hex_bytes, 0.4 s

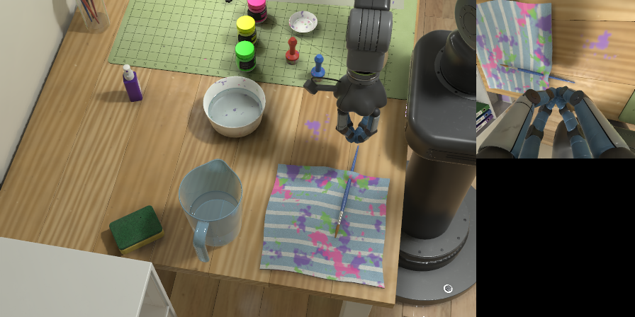R 169 1129 702, -3 97 -23, 79 16 59, 0, tips 0 -7 148, 7 1 148, -1 8 148, -8 0 147. Camera 1226, -5 86 50, 100 6 0

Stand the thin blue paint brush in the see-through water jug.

7E8869A2B6CD9779A0D8E8006A186A9AD80989C8019998966727FC88B
